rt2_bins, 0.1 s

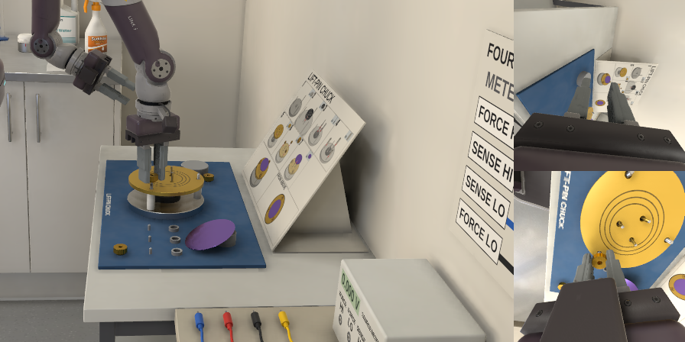R 446 -63 99, 0 1 -100, 88 47 1, 24. L 399 319 161, 86 -23 -45, 44 -11 89, 30. Base. Camera 384 -1461 642, 18 92 -35, 98 -16 8

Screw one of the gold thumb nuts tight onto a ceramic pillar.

0 128 127 127 128 128 128 210 128 128 128 128 128 128 174 128 128 128
